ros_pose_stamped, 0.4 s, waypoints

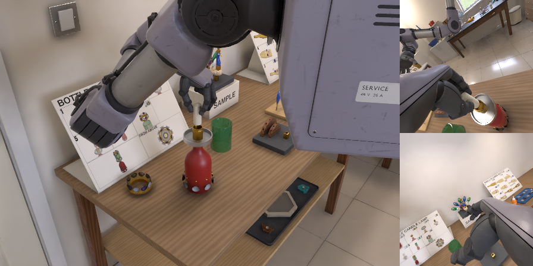R 583 10 358, -21 84 -50, 97 24 1, 85, tips 15 -3 124, 25 97 125, 5 97 125, -15 97 122, -38 96 106. L 382 314 271, 0 -1 -100, 12 99 -1, 15, tips 15 -31 124, 22 -60 125, 5 -61 125, -12 -43 56, -28 -40 51. Base. Camera -459 170 742, 83 14 -54, 16 -99 -1
right_pose: {position: {x: 0.5831, y: 0.0103, z: 0.3578}, orientation: {x: -0.532, y: -0.685, z: -0.308, w: 0.391}}
right_gripper: {position: 0.0853}
right_thumb: {thumb_x: 0.0153, thumb_y: -0.0031, thumb_z: 0.1241}
right_index: {index_x: 0.0251, index_y: 0.0969, index_z: 0.1255}
right_middle: {middle_x: 0.0050, middle_y: 0.0974, middle_z: 0.1252}
right_ring: {ring_x: -0.0153, ring_y: 0.0971, ring_z: 0.1218}
right_little: {little_x: -0.0383, little_y: 0.0957, little_z: 0.1064}
left_pose: {position: {x: 0.3816, y: 0.3135, z: 0.2711}, orientation: {x: 0.060, y: 0.998, z: -0.005, w: 0.001}}
left_gripper: {position: 0.0145}
left_thumb: {thumb_x: 0.0149, thumb_y: -0.0307, thumb_z: 0.1238}
left_index: {index_x: 0.0216, index_y: -0.0597, index_z: 0.1253}
left_middle: {middle_x: 0.0050, middle_y: -0.0607, middle_z: 0.1253}
left_ring: {ring_x: -0.0117, ring_y: -0.0426, ring_z: 0.0558}
left_little: {little_x: -0.0277, little_y: -0.0399, little_z: 0.0510}
base: {forward: 0.0000, left: 0.0000, turn_left: 0.000}

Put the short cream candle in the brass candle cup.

right_pose: {position: {x: 0.5830, y: 0.0103, z: 0.3578}, orientation: {x: -0.532, y: -0.685, z: -0.308, w: 0.391}}
right_gripper: {position: 0.0855}
right_thumb: {thumb_x: 0.0154, thumb_y: -0.0033, thumb_z: 0.1241}
right_index: {index_x: 0.0251, index_y: 0.0977, index_z: 0.1252}
right_middle: {middle_x: 0.0050, middle_y: 0.0972, middle_z: 0.1252}
right_ring: {ring_x: -0.0154, ring_y: 0.0969, ring_z: 0.1218}
right_little: {little_x: -0.0388, little_y: 0.0956, little_z: 0.1065}
left_pose: {position: {x: 0.3827, y: 0.3124, z: 0.2617}, orientation: {x: 0.060, y: 0.998, z: 0.000, w: 0.000}}
left_gripper: {position: 0.0002}
left_thumb: {thumb_x: 0.0158, thumb_y: -0.0415, thumb_z: 0.1208}
left_index: {index_x: 0.0216, index_y: -0.0542, index_z: 0.1235}
left_middle: {middle_x: 0.0050, middle_y: -0.0550, middle_z: 0.1231}
left_ring: {ring_x: -0.0116, ring_y: -0.0426, ring_z: 0.0557}
left_little: {little_x: -0.0275, little_y: -0.0399, little_z: 0.0510}
base: {forward: 0.0001, left: -0.0001, turn_left: 0.000}
